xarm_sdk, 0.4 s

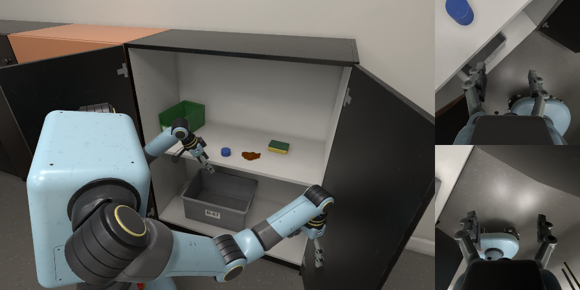R 628 -161 562, 0 0 -100, 0 -100 0, 104. L 460 302 653, 47 -1 -88, 0 -100 1, 80. Camera 139 -576 1336, 33 78 -53, 92 -39 -1
right.set_servo_cartesian([627.7, -161.2, 562.1, -180.0, 0.2, 0.0])
right.set_gripper_position(850)
left.set_servo_cartesian([460.3, 301.9, 652.9, 179.3, -27.8, 0.4])
left.set_gripper_position(654)

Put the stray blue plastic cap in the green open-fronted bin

right.set_servo_cartesian([627.8, -161.1, 562.0, -180.0, 0.2, 0.0])
left.set_servo_cartesian([492.7, 329.7, 660.0, 179.9, -25.8, 0.1])
